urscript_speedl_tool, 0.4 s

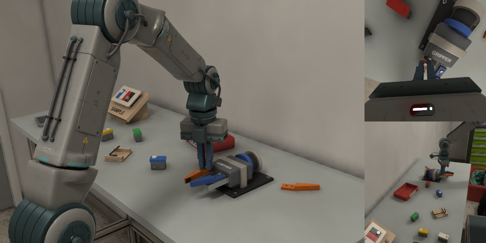R 29 479 1043, 0 100 1, 93 0 -36, 7. Camera 550, -2 33 95, 100 7 0

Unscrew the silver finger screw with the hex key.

speedl(in_tool([0.001, 0.001, -0.001, 0.00, 0.02, -1.62]), a=5)
rq_move(255)
